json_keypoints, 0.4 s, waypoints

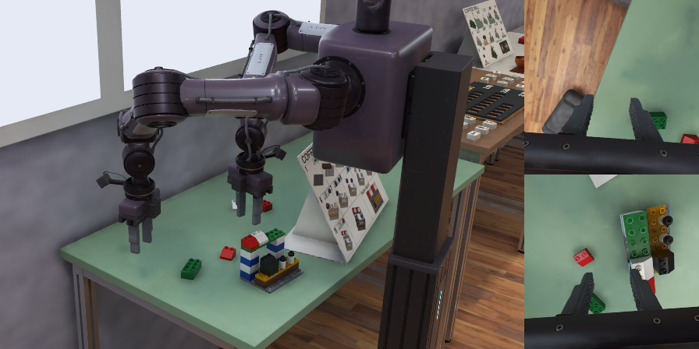R 299 58 140, 0 0 -100, -93 36 0, 45. L 475 255 111, 0 0 -100, 10 -100 0, 45. Base. Camera -377 1435 917, 39 -83 -40, -90 -44 4
{"right": {"points": [298.8, 58.1, 259.8, 329.1, 46.3, 139.8, 268.7, 69.9, 139.8]}, "left": {"points": [474.9, 254.8, 231.0, 478.3, 222.5, 111.0, 471.9, 287.1, 111.0]}, "base": [0.0, 0.0, 0.000]}

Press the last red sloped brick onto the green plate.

{"right": {"points": [372.2, -60.0, 224.8, 398.4, -78.6, 104.7, 345.4, -41.1, 104.9]}, "left": {"points": [424.0, 161.6, 199.2, 427.4, 129.3, 79.2, 421.0, 194.0, 79.2]}, "base": [0.1, 0.0, 0.000]}
